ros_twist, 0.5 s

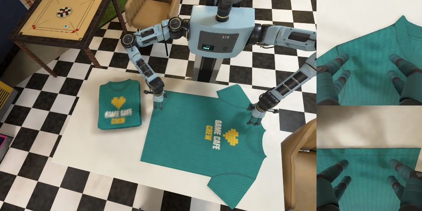R 403 -285 35, 0 0 -100, -100 0 0, 75, tips 19 -46 131, 19 46 131, -19 45 131, -19 -45 131. L 405 284 35, 0 0 -100, 100 0 0, 76, tips 19 46 131, 19 -46 131, -19 -46 131, -19 46 131. Base. Camera 870 -95 1064, -39 -17 -91, -21 97 -10

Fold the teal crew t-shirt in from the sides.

right_twist: {linear: {x: 0.000, y: 0.000, z: -0.027}, angular: {x: 0.00, y: 0.00, z: 0.00}}
right_gripper: {position: 0.076}
right_thumb: {thumb_x: 0.000, thumb_y: 0.000, thumb_z: 0.000}
right_index: {index_x: 0.000, index_y: 0.000, index_z: 0.000}
right_middle: {middle_x: 0.000, middle_y: 0.000, middle_z: 0.000}
right_ring: {ring_x: 0.000, ring_y: 0.000, ring_z: 0.000}
left_twist: {linear: {x: 0.000, y: -0.002, z: -0.029}, angular: {x: 0.00, y: 0.00, z: 0.00}}
left_gripper: {position: 0.076}
left_thumb: {thumb_x: 0.000, thumb_y: 0.000, thumb_z: 0.000}
left_index: {index_x: 0.000, index_y: 0.000, index_z: 0.000}
left_middle: {middle_x: 0.000, middle_y: 0.000, middle_z: 0.000}
left_ring: {ring_x: 0.000, ring_y: 0.000, ring_z: 0.000}
cmd_vel: {linear: {x: 0.000, y: 0.000}, angular: {z: 0.000}}
